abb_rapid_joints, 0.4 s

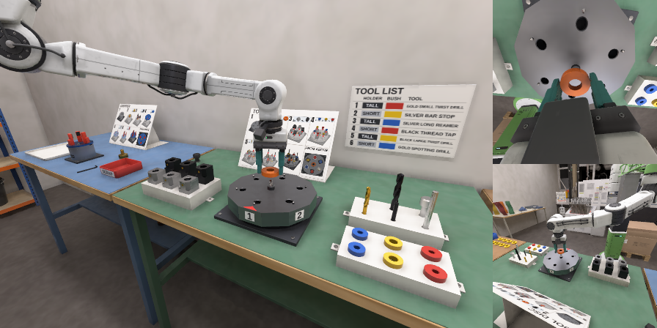R joints 43 77 89 50 -79 -82 -95, 520 -595 143, 0 1 -100, 3 -100 -1, 55. Torso joints 555. Base. Camera -125 -709 415, 90 26 -36, 27 -96 -4
MoveAbsJ [43.0,76.5,89.0,49.8,-79.2,-82.4,-95.3], vmax, fine, tool0;
g_MoveTo 55.2;
Set_torso [554.7];
Set_base [0.0,0.0,0.0];

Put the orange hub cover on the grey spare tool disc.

MoveAbsJ [43.4,75.5,88.8,48.7,-78.2,-81.2,-94.6], vmax, fine, tool0;
g_MoveTo 45.5;
